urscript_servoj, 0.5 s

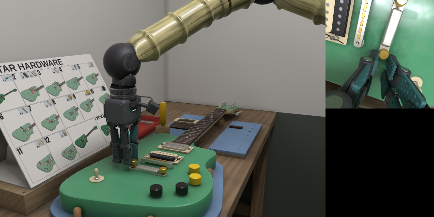R joints 117 26 50 93 -64 -64 59, 799 -94 78, 0 0 -100, 11 99 0, 16. Torso joints 634. Base. Camera 469 568 379, 32 -92 -24, -94 -33 0
servoj([2.0472, 0.4488, 0.8691, 1.6289, -1.1196, -1.1086, 1.0277])
rq_move(219)
set_torso([0.634])
set_base([0.000, 0.000, 0.0000])

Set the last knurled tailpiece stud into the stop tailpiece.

servoj([2.0453, 0.4452, 0.8698, 1.6190, -1.1156, -1.1120, 1.0210])
rq_move(230)
set_base([0.000, 0.000, -0.0001])
